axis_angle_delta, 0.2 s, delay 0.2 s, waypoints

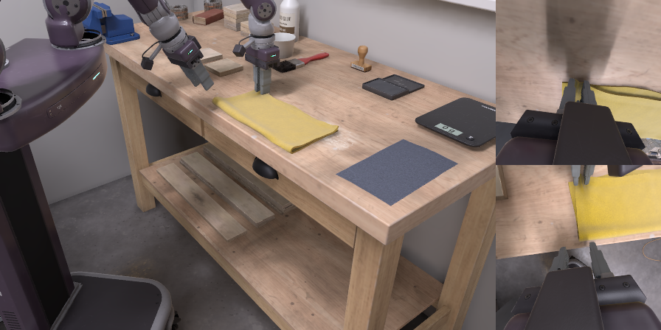R 353 242 234, 39 25 -89, 73 -68 12, 43. L 498 343 179, 0 0 -100, 70 -71 0, 15. Camera 655 -856 703, -14 83 -54, 99 15 -2

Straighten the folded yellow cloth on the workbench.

right position: 0.0 0.0 0.0
left position: 0.1 -0.2 0.0; rotation: 0.75 -0.63 0.20 0.1; gripper: 1.3
